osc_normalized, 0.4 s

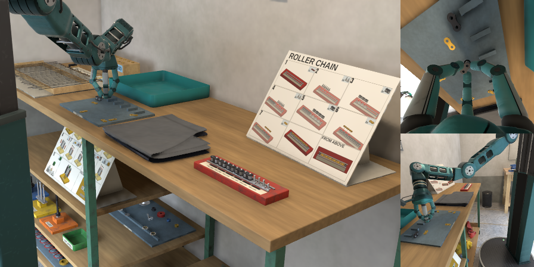R 601 209 55, 1 0 -100, 21 -98 0, 15, tips 0 -16 153, 13 8 152, -14 8 152. Base. Camera -835 -966 551, 83 45 -33, 49 -87 3

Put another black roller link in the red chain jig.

[-0.136, -0.523, 0.051, -0.006, 0.005, -0.363, 0.99, 0.000, 0.000, 0.000, 0.000, 0.000, 0.000, 0.000, 0.000, 0.000, 0.000, 0.000, 0.000]
